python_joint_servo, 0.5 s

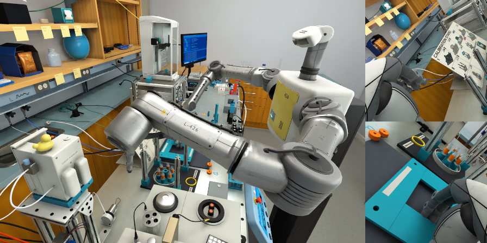R joints 73 63 -99 104 112 -25 -45, 584 -219 30, 0 0 -100, 18 98 0, 47, tips 13 19 134, 26 82 135, 7 82 135, -11 43 69. L joints 69 73 -50 84 121 -59 -38, 726 334 351, 13 -23 -96, -50 83 -26, 104, tips 9 10 133, 25 -112 135, 6 -113 135, -11 -113 131. Torso joints 855. Base. Camera 528 829 731, 4 -89 -46, -100 -6 3
right.servo_j([1.269, 1.099, -1.732, 1.822, 1.953, -0.444, -0.792])
right.gripper.move(0.047)
right.move_thumb(0.013, 0.019, 0.134)
right.move_index(0.026, 0.082, 0.135)
right.move_middle(0.007, 0.082, 0.135)
right.move_ring(-0.011, 0.043, 0.069)
left.servo_j([1.197, 1.268, -0.876, 1.459, 2.120, -1.037, -0.669])
left.gripper.move(0.104)
left.move_thumb(0.009, 0.010, 0.133)
left.move_index(0.025, -0.112, 0.135)
left.move_middle(0.006, -0.113, 0.135)
left.move_ring(-0.011, -0.113, 0.131)
torso.move(0.855)
base.move(0.000, 0.000, 0.000)

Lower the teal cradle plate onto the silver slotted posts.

right.servo_j([1.344, 1.167, -1.708, 1.897, 1.965, -0.504, -0.738])
right.gripper.move(0.032)
right.move_thumb(0.017, 0.060, 0.120)
right.move_index(0.024, 0.059, 0.130)
right.move_middle(0.006, 0.060, 0.128)
right.move_ring(-0.011, 0.044, 0.063)
left.servo_j([1.198, 1.270, -0.876, 1.462, 2.121, -1.037, -0.668])
